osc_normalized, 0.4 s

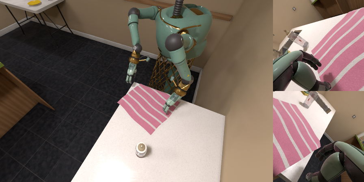R 387 150 67, 0 1 -100, 75 66 0, 43, tips 13 12 104, 18 68 105, 3 67 105. L 249 409 50, -1 0 -100, -88 -48 1, 43, tips 13 -12 104, 18 -67 105, 3 -68 105. Camera 539 676 714, -19 -54 -82, -94 33 0

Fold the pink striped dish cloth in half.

[-0.055, 0.303, -0.133, 0.019, -0.046, -0.128, -0.06, 0.000, 0.000, 0.000, 0.000, 0.000, 0.000, 0.000, 0.000, 0.000, 0.106, 0.136, -0.049, 0.010, -0.061, -0.103, -0.07, 0.000, 0.000, 0.000, 0.000, 0.000, 0.000, 0.000, 0.000, 0.000]
